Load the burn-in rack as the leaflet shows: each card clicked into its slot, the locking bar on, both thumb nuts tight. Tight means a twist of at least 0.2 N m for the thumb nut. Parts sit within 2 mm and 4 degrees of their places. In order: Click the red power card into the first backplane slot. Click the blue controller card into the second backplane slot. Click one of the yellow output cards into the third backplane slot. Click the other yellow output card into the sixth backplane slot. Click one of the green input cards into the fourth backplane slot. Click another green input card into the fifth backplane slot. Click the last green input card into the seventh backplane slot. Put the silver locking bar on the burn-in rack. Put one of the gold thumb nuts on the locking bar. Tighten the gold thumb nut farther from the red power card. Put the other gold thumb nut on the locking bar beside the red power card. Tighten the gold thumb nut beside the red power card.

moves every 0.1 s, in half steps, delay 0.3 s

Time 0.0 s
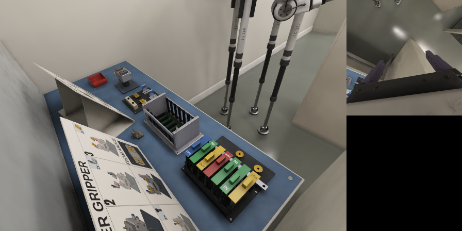C543 R671560412500600500600500493110e717543477

hold
B502500497
B508502489
B518503479
B527505467
B535506457
B542507448
B549507440
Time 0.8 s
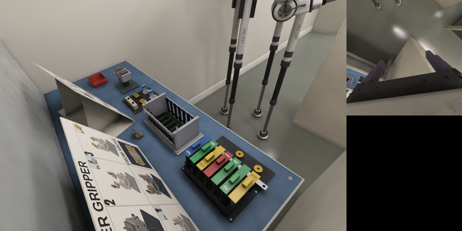C543 R665560406500600500599500489110e715543472

B555508433
B559508427
B562508423
B564508421
B565508421
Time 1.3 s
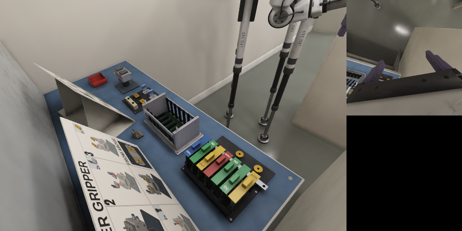C543 R631560380500600500595500468110e695543436

B564508421
B562508423
B558508427
B554508433
B548507440
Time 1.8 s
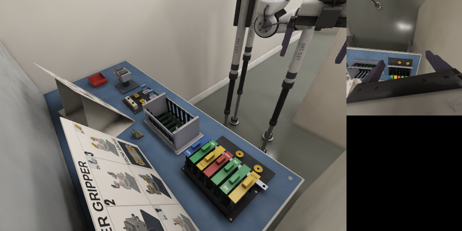C543 R577560356500600500582500443110e655543393

B542507449
B534506458
B526505467
B518503478
B509501489
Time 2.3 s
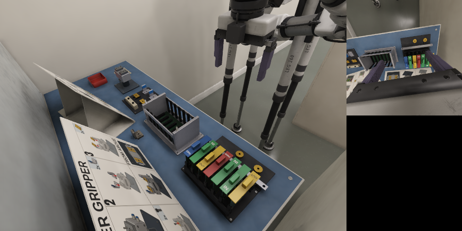C543 R532560350500600500567500426110e614543367

hold
hold
hold
hold
hold
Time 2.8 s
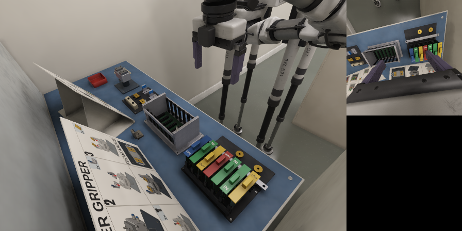C543 R520560350500600500563500422110e600543361

hold
R501504494500500500460e504494502
R499512486500500500460e507490507
R499522472500500500460e509486509
R498530460e511484509
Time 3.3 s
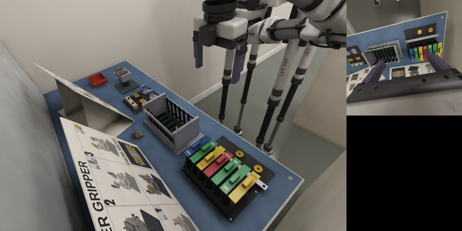C543 R521560350500600500563500422110e600543361

R499538450500502500460e511476513
R500546444500502500460e509476513
R500548440500500500460
R499548438498500500465e493514491
R496550439
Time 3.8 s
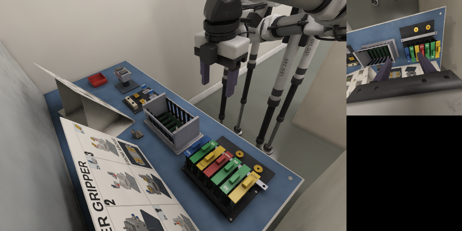C543 R520568340500600500562500422062e602539363

R496548441
R496550443500502502500
R497556447e489528487
R499562456
R500564466
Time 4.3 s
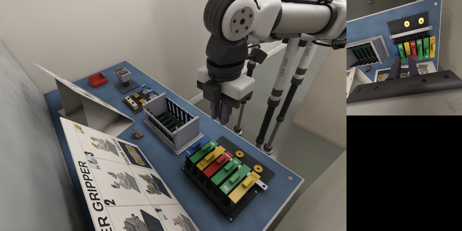C543 R520580325500600500562500422019e600542361

R498564478
R499556486500502500500
R501540492e500514498
R500524496
hold
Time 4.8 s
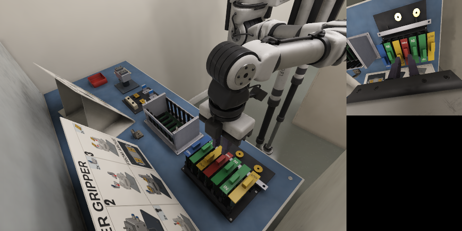C543 R520597315500600500562500421019e598551358

R500504500
hold
hold
hold
R502504500
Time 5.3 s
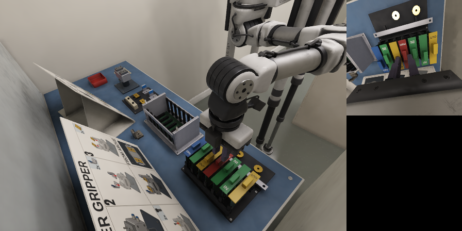C543 R520601314500600500561500421019e598553358

R502508500
R502510500
R500512498498500500500
R502512498
R502512500
R502510500
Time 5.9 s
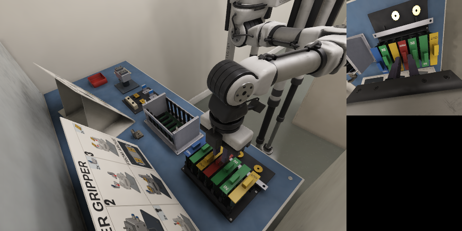C543 R520603314500600500561500421019e599554358

R500512500
R500500500
hold
hold
hold
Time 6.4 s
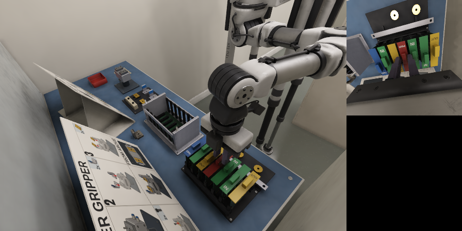C543 R520604314499600499561500421019e599555358

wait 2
R500500500500500500497
R500500498500498500500
R498500496
R496502496500498500507
R496504498
R498508500
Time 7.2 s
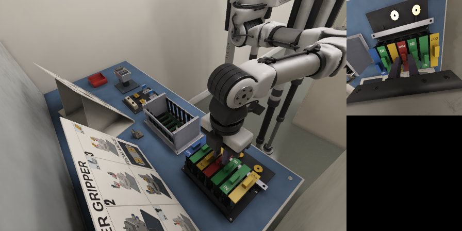C543 R520604314500600500562500421018e599555358

R500512500
R502512500
R502512500
R500512500
R500512500
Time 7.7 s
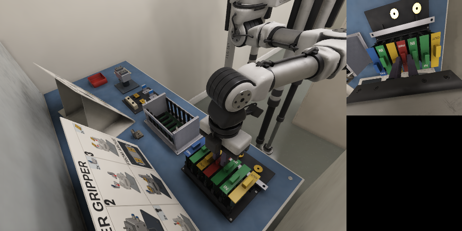C543 R520606314500600500562500422016e598556358

R500508500
hold
hold
R500502500500500500484
hold
hold
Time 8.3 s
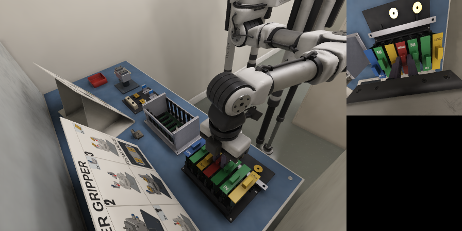C543 R520608314500600499562500422017e599557357

hold
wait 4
R500496500
R500484500
R500462500
R500442502e494466503
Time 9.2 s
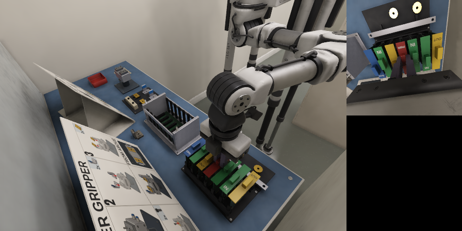C543 R520608314500600499562499422011e599557357

R498428502
R498420500
R500418498e485458504
R502420500
R495424512
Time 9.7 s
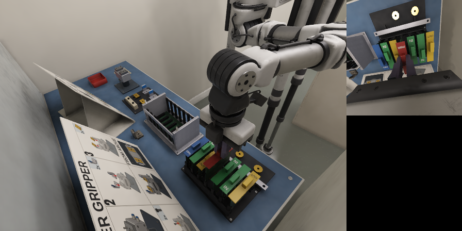C543 R520595314500600499562500422011e598552358

R485434527
R473456547500502498500e489470505
R465478563
R462494570
R462500572502500500500e492492501
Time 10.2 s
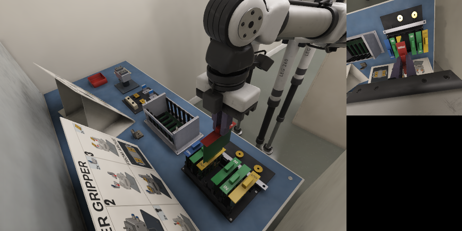C543 R518576317500600499562500422011e595542359

R460500572
R460500572
R462500572e484490500
R464502573
R464504573
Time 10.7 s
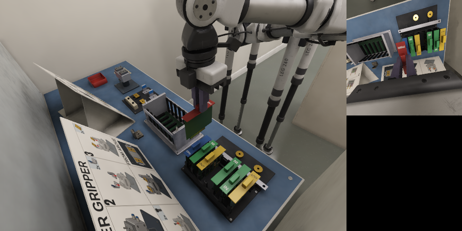C543 R508575336501600500562499421011e592538360

R463512568e476494497
R473528549
R485542529
R493540509
R498528502
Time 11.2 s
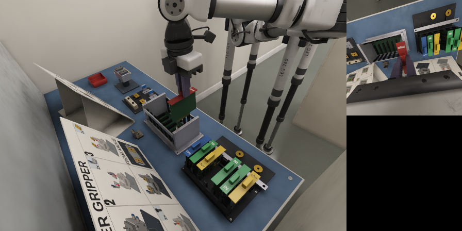C543 R498577354500600500561499421011e587536359

hold
hold
R500500498
hold
hold
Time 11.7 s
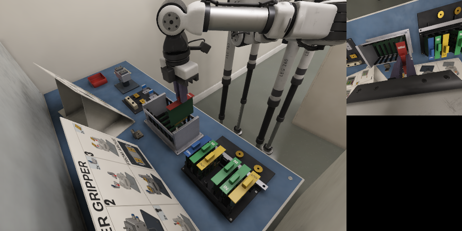C543 R497584356500600500562500421011e586540358

hold
R500502500500502502500
R500506500498502504500
R500510500498500504500
R500512500498500504500
R502514500498500504500e512502501
R502512502498500504500
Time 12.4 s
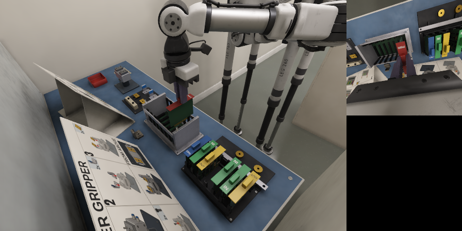C543 R497585356499600499561500421011e586540358

R502510502
R502512502498500502500
R502512500
R500510500
R500508498
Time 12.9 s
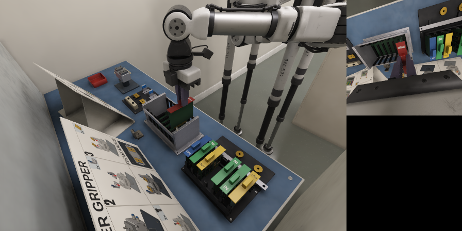C543 R497588356496600497561500421011e589541358

R500508498
R502506500
R504504502
hold
R500500500500500498500
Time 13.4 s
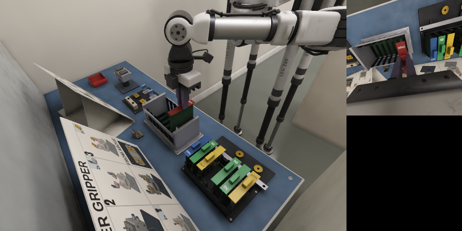C543 R497591356496600497561500421011e589543358

R498502498502500496500
R498506498502500496500
R498508498502500496500
R498510498502500496500
R498512498502502496500
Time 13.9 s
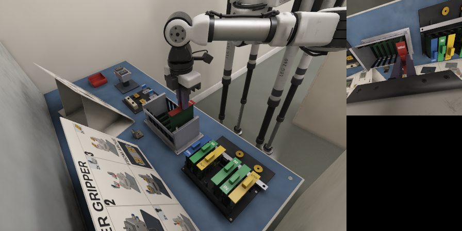C543 R497591356497600498561500421011e589543358

R498512498
R498512498500500498500
R500512500
hold
R500502500
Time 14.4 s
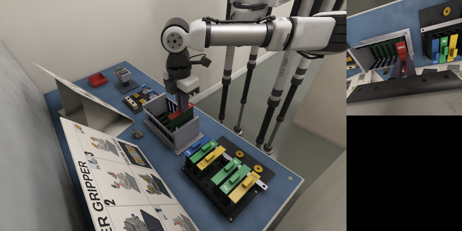C543 R497594356499600500561500421011e587545357

hold
hold
R500502500
R500506500
R500508500
R500510500
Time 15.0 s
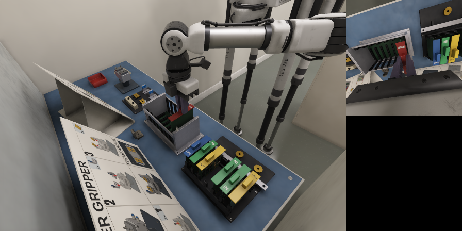C543 R497595356500600500561500421011e587545356

R500512500e502498500
R500512500
R500510500
R500512500
R500512500
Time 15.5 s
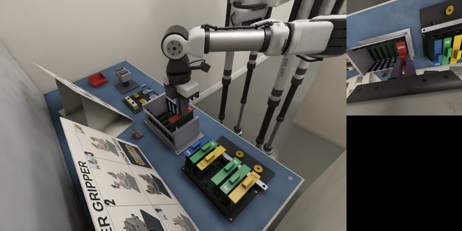C543 R496598356500600500561500421011e587546356

R500512500
R500512500
R500512500
R500512502
R500510502
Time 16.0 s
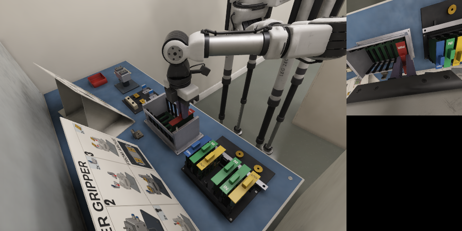C543 R496601356500600500561500421011e587547356

R500510500
R500512500
R500512500
R500512498
R500512498
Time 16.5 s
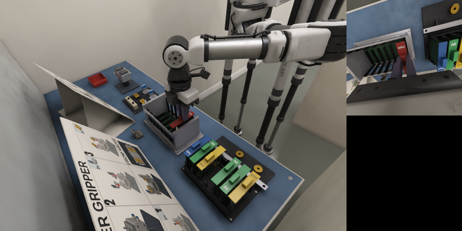C543 R496604356500600500561500421011e587549356

R500514498
R500514500
R500500500
hold
hold
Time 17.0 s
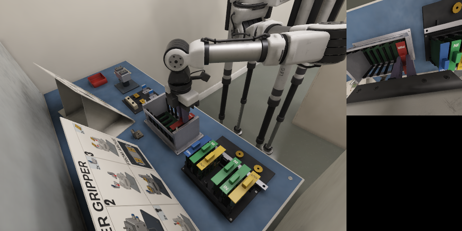C543 R496606356499600499561500421011e587550355

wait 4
R500502498
R502504498
R502508498
R500510500
R500512500
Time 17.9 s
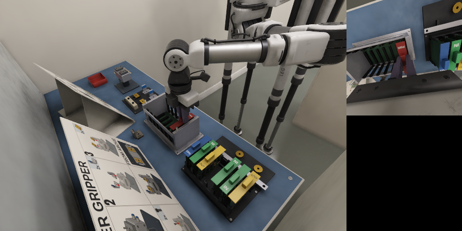C543 R496606356500600500561500421011e587550355

R500514498
R500516498
R500518498
R500520498
R500520500
R502518500
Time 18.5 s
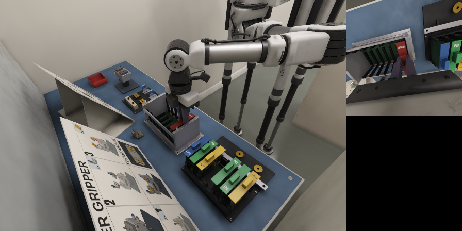C543 R496606356499600500561500421011e587551355

R502520500
R500522500
R500524500
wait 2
R500520498
R500514498
R500506500
R500500500
hold
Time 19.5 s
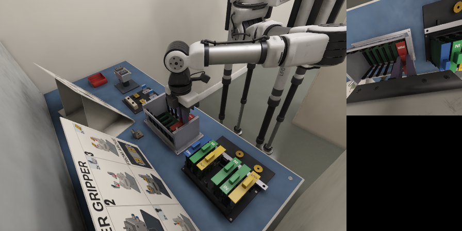C543 R496607356499600499561500421011e587551355

hold
R500500500502500500514
R500500500502502500505
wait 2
R500500500500500500500
hold
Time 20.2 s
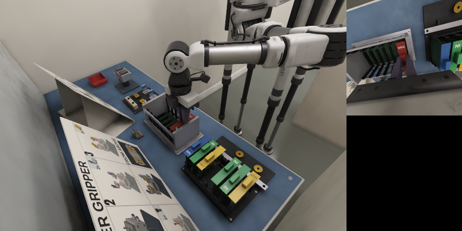C543 R496607356500600500561500421012e587551355

R500498500
R500488500
R502476498500502500500
R500468498500510500500e500482504
R500466500500522500500
R500472500500532500500
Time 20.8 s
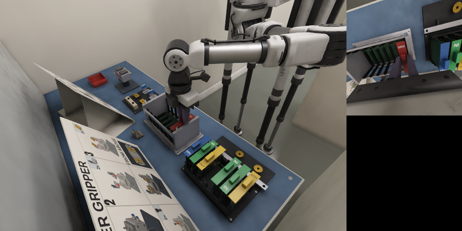C543 R496605356500600500561500421016e587551355

R500482496500538500500
R501488492500538500500
R501490492500538500500e500500500
R503490492500540500500
R505492490500540500500
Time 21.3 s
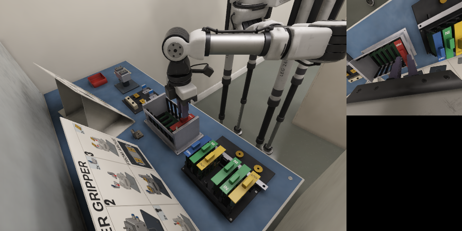C543 R497599355499600500540500408016e587549356

R505496486500540500500
R503498486500538500500
R503498486500538500500e500504500
R503498486500540500500
R504500484500540500500
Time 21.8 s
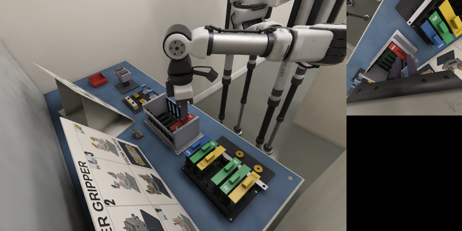C543 R498597352499600500505500400016e587551355

R503500486500538500500
R503500486500538500500
R503500486498540500500e502504498
R503500486498540500500
R505500486500540500500
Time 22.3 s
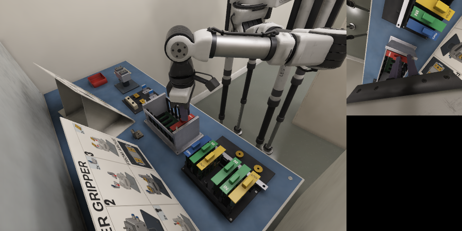C543 R499596349499600501470501405016e588553355

R504502484500538500500
R504500484500538500500
R503498486500538500500e502500500
R503498486500540500500e506482505
R504500484500540500500e505470507
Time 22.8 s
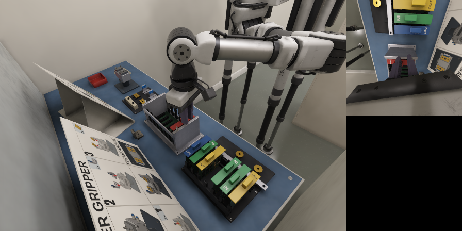C543 R500596345500600500438500422016e588555355

R504500484500540500500
R503500486500538500500
R503502486500538500500
R503500486500540500500e502504500
R503500486500540502500
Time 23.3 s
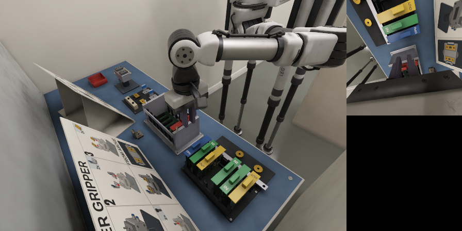C543 R501596341500600501414500449016e589552355

R505500486498538502500
R506500485498538500500
R503500486500540500500e498502500
R503500486500540500500
R503500486500538500500
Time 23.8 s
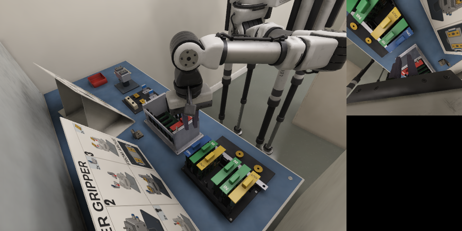C543 R502596337499600500402499482016e589555355

R503500486500538500500
R503502486500540500500e498502498
R504500484500540500500e502484502
R504502484500538500500e504472504
R505504486500538500500
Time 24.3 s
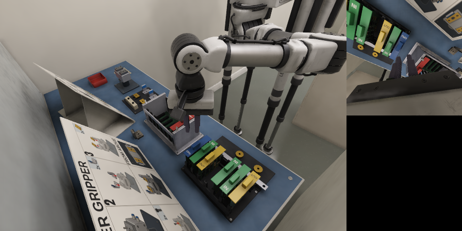C543 R503596334500600501402500518016e589556355

R503504486500540500500
R505508486500540500500e502506500
R503508488498540500500
R503510492498538500500
R501510494500538500500
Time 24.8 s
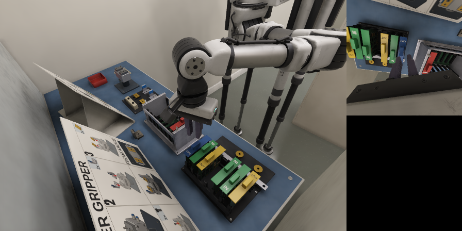C543 R504597330500600501414500552016e589554355

R500514496500536500500
R500518498500526500500
R500520498500512500500
R500512498
hold
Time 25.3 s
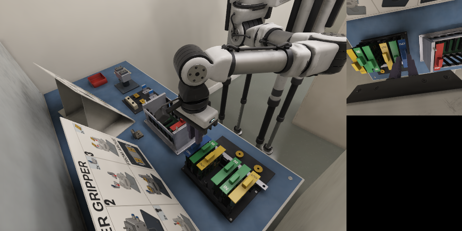C543 R504600328500600500436500577016e589556355

hold
R500500500
R500504500e504496500
R502508502500500502500
R502510502
R500512500
R498510498
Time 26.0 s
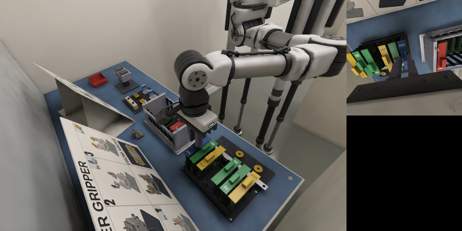C543 R505602328500600500439500579016e590558355

R500510500
R502512500
R502512500
R500512500
R498510502
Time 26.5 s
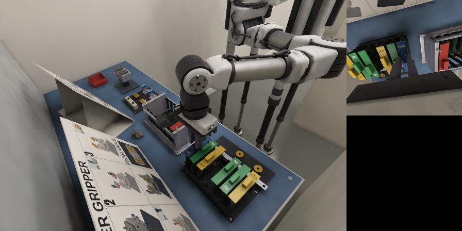C543 R505605328499600500439500579016e590559355

R498508500
R500506500
hold
hold
R500502500500500500484
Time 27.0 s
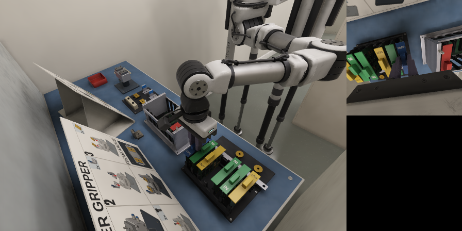C543 R505608328499600500439500579016e591561355

hold
hold
hold
hold
hold
R500488500
